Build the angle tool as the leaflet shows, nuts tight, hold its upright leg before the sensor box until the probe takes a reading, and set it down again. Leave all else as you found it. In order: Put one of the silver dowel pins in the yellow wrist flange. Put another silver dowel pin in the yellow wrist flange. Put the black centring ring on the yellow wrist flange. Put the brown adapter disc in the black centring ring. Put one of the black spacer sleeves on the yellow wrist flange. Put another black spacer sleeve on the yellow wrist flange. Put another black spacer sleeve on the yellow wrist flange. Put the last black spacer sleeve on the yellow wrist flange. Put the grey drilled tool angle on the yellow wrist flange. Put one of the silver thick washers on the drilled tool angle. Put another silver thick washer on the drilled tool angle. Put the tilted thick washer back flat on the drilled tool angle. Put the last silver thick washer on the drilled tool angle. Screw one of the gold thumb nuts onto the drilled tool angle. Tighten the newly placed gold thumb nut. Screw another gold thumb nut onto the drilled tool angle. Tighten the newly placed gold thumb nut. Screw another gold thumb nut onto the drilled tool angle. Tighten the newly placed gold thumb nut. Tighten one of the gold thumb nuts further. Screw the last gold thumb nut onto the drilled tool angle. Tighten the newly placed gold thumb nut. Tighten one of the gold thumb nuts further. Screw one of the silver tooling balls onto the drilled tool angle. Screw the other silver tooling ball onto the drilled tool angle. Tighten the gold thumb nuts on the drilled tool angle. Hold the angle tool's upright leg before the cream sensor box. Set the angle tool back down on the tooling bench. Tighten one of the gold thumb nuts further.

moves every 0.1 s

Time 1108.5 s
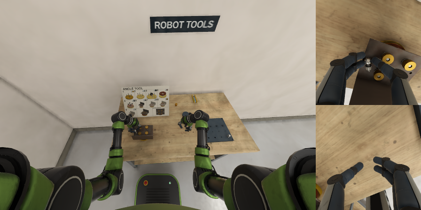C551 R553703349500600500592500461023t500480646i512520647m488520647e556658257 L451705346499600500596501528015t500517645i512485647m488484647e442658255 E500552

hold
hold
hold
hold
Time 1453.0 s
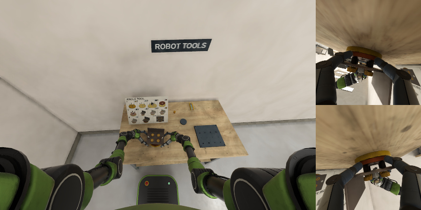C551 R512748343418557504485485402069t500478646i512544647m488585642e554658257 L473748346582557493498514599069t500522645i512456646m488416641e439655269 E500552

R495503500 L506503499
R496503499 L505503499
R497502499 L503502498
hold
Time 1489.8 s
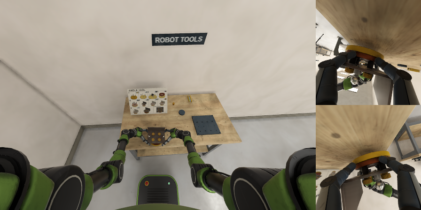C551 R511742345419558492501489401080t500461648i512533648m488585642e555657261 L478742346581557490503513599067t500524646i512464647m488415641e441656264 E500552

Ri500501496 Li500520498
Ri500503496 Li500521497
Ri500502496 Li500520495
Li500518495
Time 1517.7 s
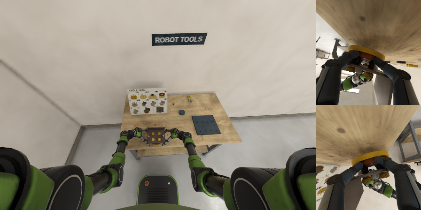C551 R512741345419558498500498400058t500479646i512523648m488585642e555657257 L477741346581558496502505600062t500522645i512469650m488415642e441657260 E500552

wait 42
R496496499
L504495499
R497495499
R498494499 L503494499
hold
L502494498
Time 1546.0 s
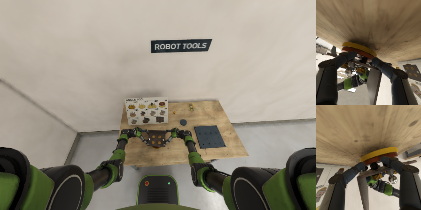C551 R513743345419558492500487401062t500482646i512535646m488588640e555656262 L477743345581558489503515599059t500517645i512466646m488415642e440656265 E500552

Ri500508503
R494497498 L505497499
R494498499 L506498499
R494500499i500510501 L506499500
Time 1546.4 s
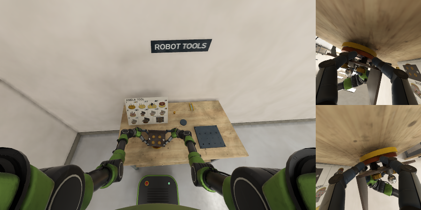C551 R513743345419558492500487401060t500482646i512534647m488586641e555656262 L476743346581558489502515599059t500517645i512466646m488415642e440656265 E500552

R494501499 L506500499
R495502499i500511500 L506501499
R495502498i500512500 L506501498
R495502498i500511499 L506501498
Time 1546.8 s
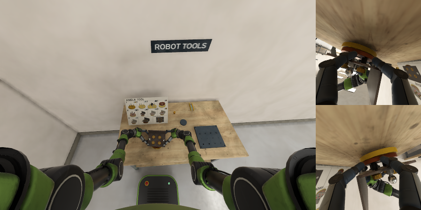C551 R513744345419558492501487401061t500482646i512535647m488587640e555656264 L477744345581558489502515599059t500517645i512466646m488415642e440655266 E500552

R495501498 L505500499
R496501499 L504500500
R496500499i500508502 L503500500
R497500499i500506503 L502500501
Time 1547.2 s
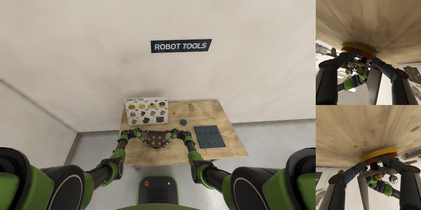C551 R513746345418557492501486401063t500482646i512536646m488589640e555656265 L477746345581558489502515599059t500517645i512466646m488415642e440655268 E500552

R498500499i500503503 L501500500
Ri500502503
Ri500502503
Ri500501501
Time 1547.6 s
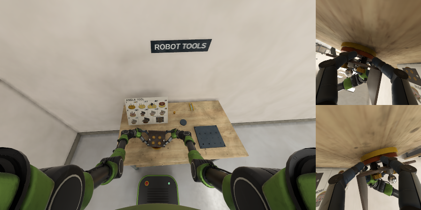C551 R513746345418557491500485401063t500481646i512535648m488587641e555655267 L476746346581557489501516599059t500517645i512466646m488415642e440655269 E500552

Ri500501500
Ri500501498
Ri500501497
Ri500501496 L501498499
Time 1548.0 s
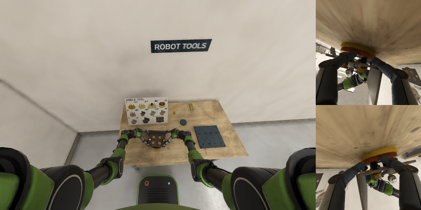C551 R513746345418557491500485401061t500482646i512535646m488586641e555655267 L476746346581557490501516599059t500517645i512466647m488415642e440655269 E500552

R499498498i500500499 L500498499
R500498498i500500501 L499498499
R502498498 L499498499
R502498499 L498498500
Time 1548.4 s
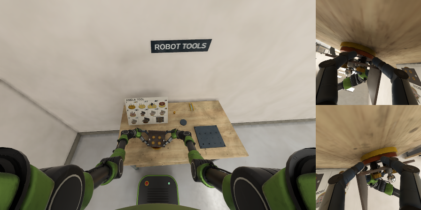C551 R513746345418557491499484401062t500481646i512535646m488585642e555656267 L476746346581557490500516599060t500517645i512466647m488415642e440655269 E500552

R503497499i500499501 L497498500
R504496499 L496498500
R504495499 L496498499
R504495499 L496498499
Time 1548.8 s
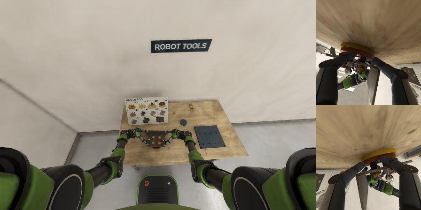C551 R515746345418557492499484401061t500482646i512535647m488585642e556656266 L475746346581557490501516599060t500517645i512466647m488415642e440655269 E500552

R504495500 L497498499
hold
hold
L500498499
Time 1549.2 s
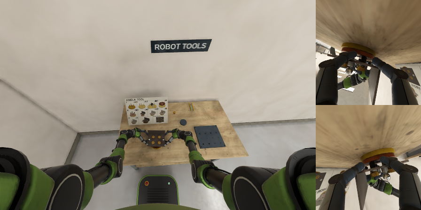C551 R515746346419557492499485401060t500482646i512535647m488585642e556656266 L474746347581557490500516599060t500517645i512466647m488415642e439655270 E500552

hold
hold
hold
hold
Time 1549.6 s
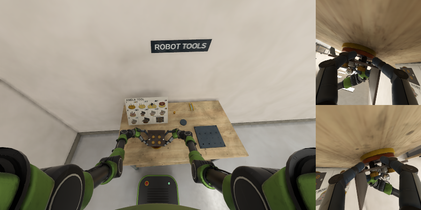C551 R515746346419558492499485401060t500482646i512535647m488585642e556656266 L474746347581557490500516599060t500517645i512466647m488415642e439654270 E500552

hold
hold
hold
hold
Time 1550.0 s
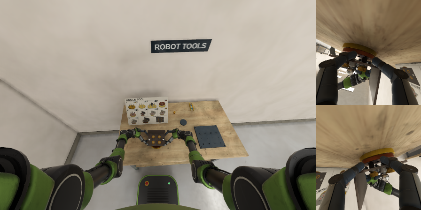C551 R515746346419558492499485401060t500482646i512535647m488585642e556656266 L474746347581557490500516599060t500517645i512466647m488415642e439655270 E500552

hold
hold
hold
hold
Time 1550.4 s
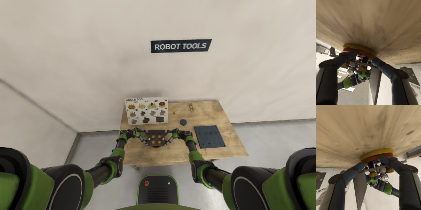C551 R515746346419558492499485401060t500482646i512535647m488585642e556656266 L474746347581557490500516599060t500517645i512466647m488415642e439655270 E500552

hold
hold
hold
hold
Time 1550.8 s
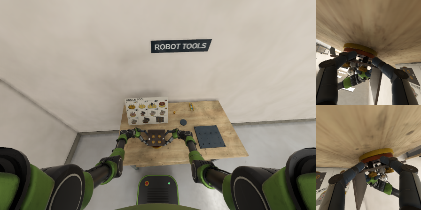C551 R515746346419558492499485401060t500482646i512535647m488585642e556656266 L474746347581557490500516599060t500517645i512466647m488415642e439655270 E500552

hold
hold
R500498497 L499498497
R501498496 L498498495
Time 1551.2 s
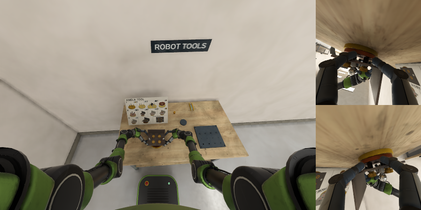C551 R516746345419557492499485401060t500482646i512535647m488585642e556656265 L474746346581557490501516599060t500517645i512466647m488415642e439655269 E500552

R501498494501500499500 L497498493501500501500
R502498493501500498500 L497499491
R501499491 L499499489501499502500
R500499490500501497500 L500499488
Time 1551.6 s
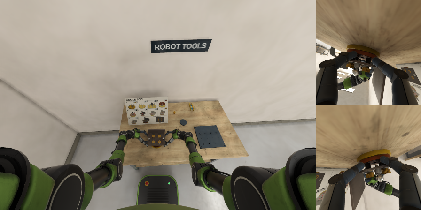C551 R516746344419559493499486401060t500482646i512535647m488585642e556657263 L473746344581559491500516599060t500518645i512466647m488415642e439656266 E500552

R499500489500501497500 L502500488501499502500
R499500488500501497500 L502500489501499502500
R498500488500501497500 L502500489501499502500
R498500489500501497500 L501500489501499502500
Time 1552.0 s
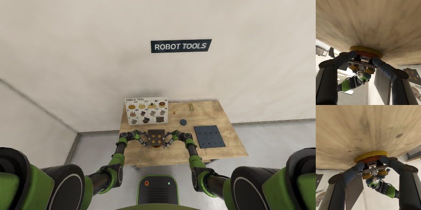C551 R516746341421561494497486401060t500482646i512535647m488585642e555657258 L474746341579560492498515599060t500518645i512466647m488415642e441657261 E500552

R498500490 L501500490
R498500492 L501500492
R499500495500500499500
hold
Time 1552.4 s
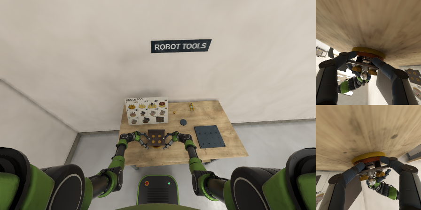C551 R515746339422563494496485401060t500482646i512535647m488585642e555658255 L474746339579561493498514599060t500518645i512466647m488415642e441658258 E500552

L500499499
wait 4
R501499499
hold
hold
Rt500495500i500498500m500494503
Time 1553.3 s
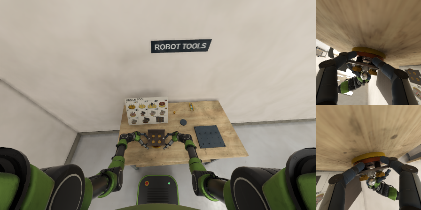C551 R516746339423563494496486401060t500482646i512534647m488585642e555658255 L474746339579561493498514599060t500518645i512466647m488415642e441658257 E500552

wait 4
Rm500499500
hold
hold
hold
Lt500505500i500502500m500506503
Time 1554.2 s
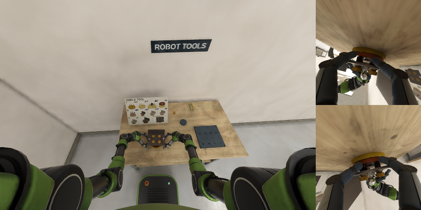C551 R516746339423563494496486401061t500478646i512533647m488578645e555658255 L474746339579561493498514599060t500518645i512466647m488415642e441658257 E500552

hold
hold
hold
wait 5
R500500500 L501500500500499501500
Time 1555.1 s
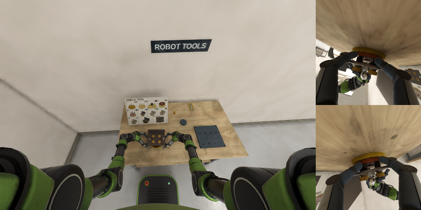C551 R516746339423563494496486401061t500478646i512533647m488578645e555658255 L474746339579561493498514599061t500523645i512467647m488421644e441658257 E500552

R499501501 L502501501
R498502503 L503502503500498501500
R498503503 L503503503500498501500
R497503503499500500500 L503504503500498501500
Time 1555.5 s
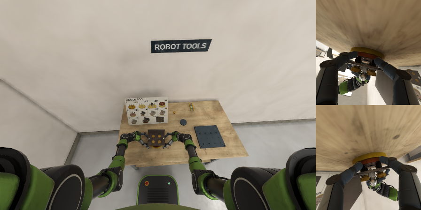C551 R515747340423563494496486401061t500478646i512533647m488578645e555658256 L475747340578562494496514599061t500523645i512467647m488421644e441658258 E500552

R496503502 L504504502
R495503501 L505504500500499501500
R495502500 L505503499500499501500
R496502500 L505502498
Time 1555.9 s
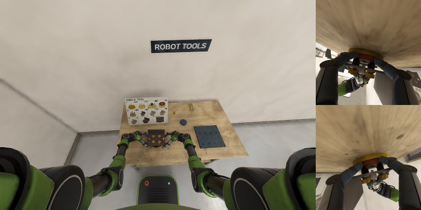C551 R514748340423563493496485401061t500478646i512533647m488578645e554658258 L476748340578563495495515599061t500523645i512467647m488421644e442657258 E500552

R497501499 L504502498
R498501499
R499500499
hold
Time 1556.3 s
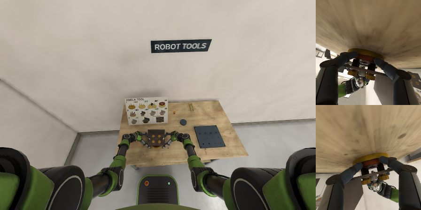C551 R513748341423563493496485401061t500478646i512533647m488578645e554657259 L477749340578563495494515599061t500523645i512467647m488421644e442657258 E500552

hold
R498499500 L502499501499500500500
R497499501 L503498502
R496498501 L504497502500500500500
R496496500501500501500 L504496501501500500500
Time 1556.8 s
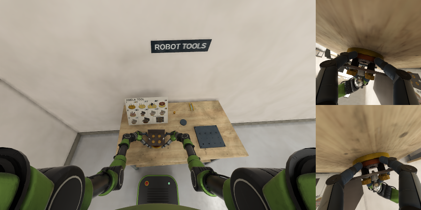C551 R512748341423563493496485401061t500478646i512533647m488578645e554657259 L478749341578563495494515599061t500523645i512467647m488421644e442657259 E500552

R496494499503500500500 L504495500503500500500
R495492499505500500500 L505493500505499500500
R495490499507500500500 L505490499507499500500
R494488499508500500500 L505488499508500500500
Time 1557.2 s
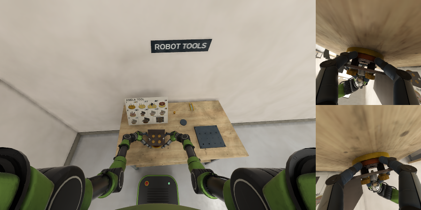C551 R512747340423563496495488401061t500477646i512532647m488578645e554658255 L478748340578563498493512599062t500523645i512468647m488421644e442658255 E500552

R494487499509500500500 L505487499509500500500
R494487498509500500500 L505487499508500500500
R494487499508500500500 L505487499508500500500
R494487499507500500500 L505487499507499500500
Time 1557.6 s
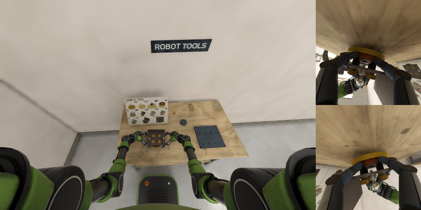C551 R512745340422563500496496400061t500477646i512532646m488578645e554658251 L478745340578563502494503600062t500523645i512468647m488421644e443658252 E500552

R494488499506500500500 L505488500
R495488500 L506489500503499501500
hold
R495492500 L506493500
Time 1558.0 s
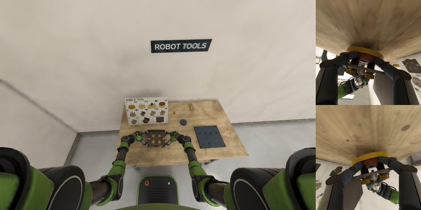C551 R512743340422563503497500400061t500477646i512533646m488578645e554658249 L478743341578563505494499600061t500523645i512468647m488421644e443658249 E500552

hold
L505495499501499500500
hold
hold
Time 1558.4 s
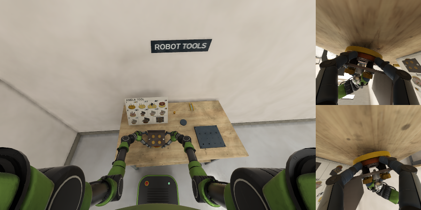C551 R512742340422563503497501400061t500477646i512533646m488578645e554658249 L478742340578563505494499600062t500523645i512467647m488420644e443658249 E500552

hold
R494496500
L506496500
hold
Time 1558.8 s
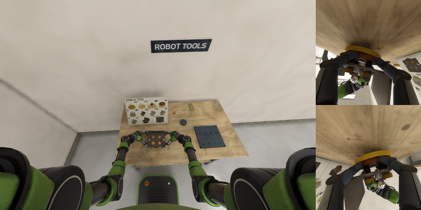C551 R512742340422563503498502400062t500477646i512533646m488581643e554658249 L478742340578563505495498600063t500523645i512468647m488417643e443658249 E500552

hold
hold
hold
hold
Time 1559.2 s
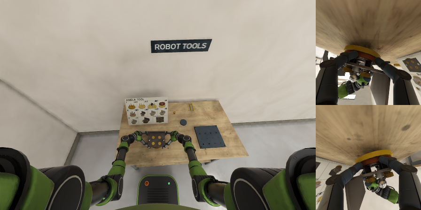C551 R512742340422563502499502400063t500477646i512533646m488583642e554658249 L477742340578563504496498600064t500523645i512468647m488416642e443658249 E500552

Lm500507504
Rm500494503 Lm500510505
Rm500492505 Lm500511505
Rm500492504 Lm500507503
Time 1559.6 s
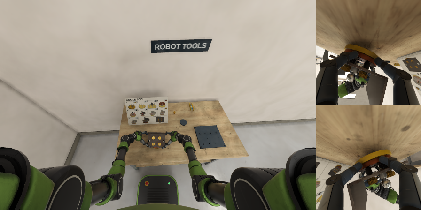C551 R512742340422563502499502400063t500477646i512533646m488581644e554658249 L477742341578562504496498600061t500523645i512468646m488421645e443658249 E500552

R493495500m500496502 Lm500501500
Rm500498501
Rm500498501
Ri500498501
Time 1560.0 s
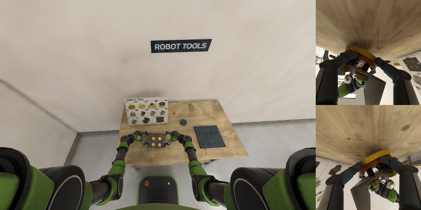C551 R512742340422562502499502400063t500477646i512534646m488581644e554658250 L477742341578562504496498600062t500523645i512467646m488421644e443658250 E500552

Ri500496501 Lm500501501
Ri500494501
R493496500500504499500i500493501
Ri500492500
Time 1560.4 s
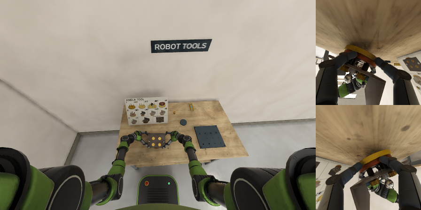C551 R512742340422562502499502400063t500477646i512534648m488581643e554658249 L477742341578562504497498600063t500523645i512466647m488419643e443658250 E500552

Ri500491498
Ri500492497
Ri500493496
Ri500499498 Li500501500
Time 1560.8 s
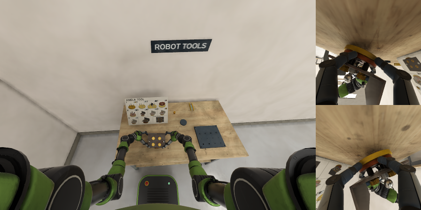C551 R512742340422562502499502400060t500477646i512528645m488581644e554658249 L477742341578562504496498600063t500523645i512467646m488419644e443658250 E500552

Ri500503501
Ri500507503
Ri500509504
Ri500510504
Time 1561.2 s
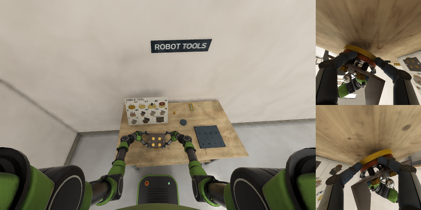C551 R512742340422562503498503400061t500477646i512529646m488582643e554658249 L478742340578562504496498600064t500523645i512466646m488418643e443658249 E500552

Ri500512503
Ri500515503
Ri500518502
Ri500520501
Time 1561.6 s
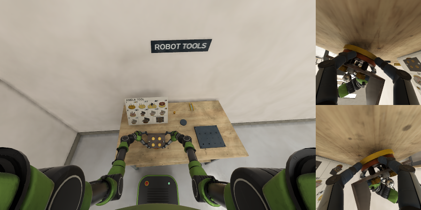C551 R512742340422563503498503400062t500477646i512530647m488584642e554658249 L478742340578562504496498600065t500523645i512465646m488416642e443658249 E500552

Ri500522500
Ri500522499
hold
Rm500492504
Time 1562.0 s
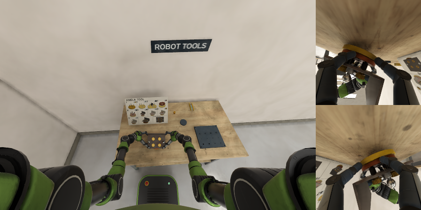C551 R512742341422563504498503400066t500477646i512534646m488587640e554658249 L478742340578562504497498600067t500523645i512463647m488414641e443658249 E500552

hold
Ri500516502
Ri500512502
Ri500508503
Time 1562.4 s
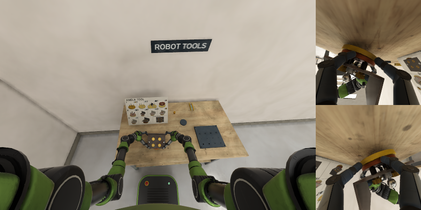C551 R512742340423563504498503400067t500477646i512536646m488588640e554658249 L478742340578562504497498600067t500523645i512463647m488413641e443658249 E500552

Ri500506503
Ri500504503
Ri500503502
Ri500503500
Ri500503498
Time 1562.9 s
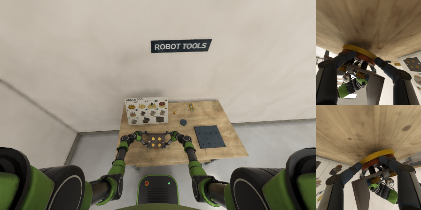C551 R512742340422563503498503400065t500477646i512533648m488586641e554658249 L477742340578562504497498600067t500523645i512465647m488413641e443658250 E500552

R493497499498503500500i500503496 L507497501498496501500
R493497500497503500500i500504496 L507498501497496501500
R493499502495503500500i500502496 L506499502496496501500
R493500504494503500500i500500498 L506501503494496501500
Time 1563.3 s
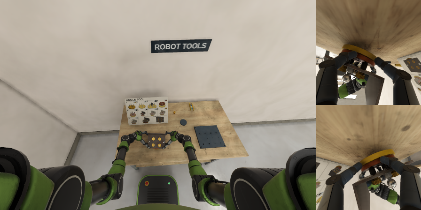C551 R512742340423563501499501400066t500477646i512534644m488588640e554658250 L478742341578563503497499600066t500523645i512466647m488413641e443658250 E500552

R494502505493504500500i500499501 L506502504492496500500
R494502505492504499500i500498504 L506503504491496501500
R494503503490504499500i500492504 L507503504490496501500
R494504503490504499500i500491504 L507503504490496501500
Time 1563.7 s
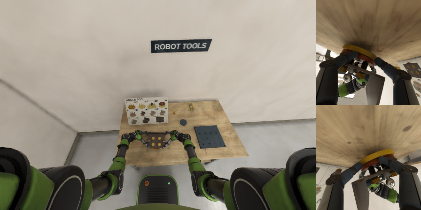C551 R512744341422563497499493400064t500477646i512531646m488585641e554658254 L477744342578563498497506600065t500523645i512468646m488414641e442658254 E500552

R494504502490504499500i500494504 L507503503490496501500
R493504502491504499500i500499502 L508504502491496501500
R493502503492504499500i500504499 L508504501492496501500
R493502502493503499500i500510496 L508504501493496501500i500497501
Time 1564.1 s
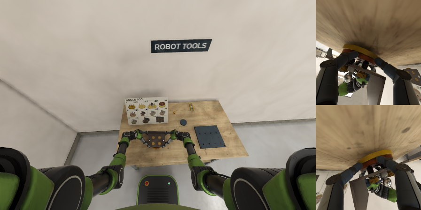C551 R512746342422562491499484401061t500477646i512528649m488582643e554657259 L477746343578562492497515599064t500523645i512469646m488415641e442657260 E500552

R493501503i500510496 L507503501494496502500i500496501
R494501502496503499500i500510496 L505503500i500497501
R496501501i500512497 L504501500497496502500i500498500
R497500500i500515499 L502501500
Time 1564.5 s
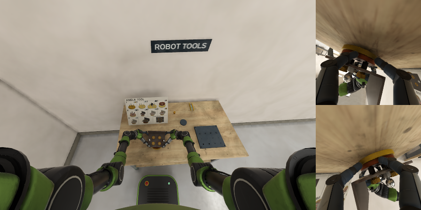C551 R512747342422561488499480402064t500477646i512531644m488587640e554656263 L478748343578562490497520598064t500523645i512469647m488414641e442656262 E500552

R499500499i500516502 L501500499i500498500
R500500499i500512503 L500500500i500498500
R502499498i500507503 L498499500
R503498498500502498500i500505503 L497500500
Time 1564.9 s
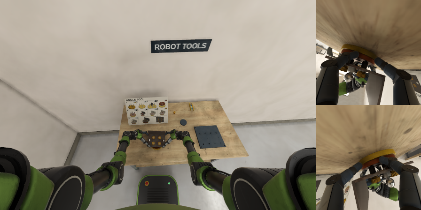C551 R512748343422561489498479402066t500477646i512533645m488588640e554656263 L477748343578562490496521598064t500523645i512470647m488414641e441656263 E500552

R504498498i500504503 L496499500
R506497499i500506503 L494499499
R507497499i500508502 L493498499
R508497500i500504499 L492499499
